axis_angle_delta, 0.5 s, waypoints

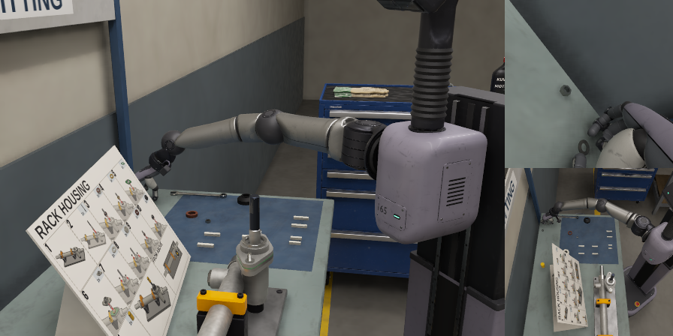R 456 -668 -2, 0 0 -100, 83 -56 0, 15, tips 14 20 91, 14 58 91, 5 37 62, -8 34 55. Base. Camera 782 759 572, -41 -86 -31, -90 43 -1

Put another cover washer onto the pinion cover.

position: -0.1 0.0 -0.1; rotation: -0.15 0.99 0.07 0.1; gripper: 0.7; thumb: 0.1 0.5 -0.1; index: 0.0 -0.6 0.1; middle: 0.0 0.0 0.0; ring: 0.0 0.0 0.0
base: 0.0 0.0 0.0
